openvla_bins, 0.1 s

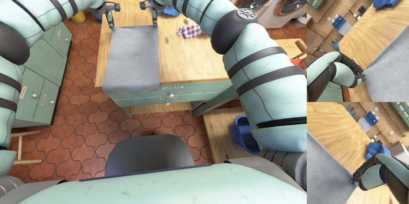R 6 -415 539, -3 36 93, -13 -93 35, 0, tips 12 34 103, 14 48 105, 3 46 104. L -210 -383 521, -2 37 93, 14 92 -36, 0, tips 15 -35 103, 17 -48 105, 3 -47 105. Base. Head -6 54. Camera 1219, 3 -34 -94

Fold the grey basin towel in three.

128 125 130 129 128 125 0 128 128 128 128 128 128 128 128 128 128 127 129 131 127 125 0 128 128 128 128 128 128 128 128 128 128 128 128 128 128
